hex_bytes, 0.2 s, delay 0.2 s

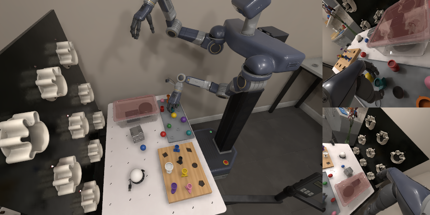R -101 311 897, 0 100 0, -75 0 -66, 96, tips 15 -12 123, 21 106 124, 4 106 125, -13 107 122, -28 104 102. L 55 832 831, 0 100 0, 50 0 86, 43, tips 15 -17 124, 24 -76 125, 7 -76 125, -10 -40 66, -21 -39 59. Base. Camera 881, -2 70 71, 100 3 0

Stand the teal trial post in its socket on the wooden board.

800800800800800800000800800800800800800800800800800800800800800800800800800800800800B138017B480080A85380080083D8008018008107FD7FF80C800800800
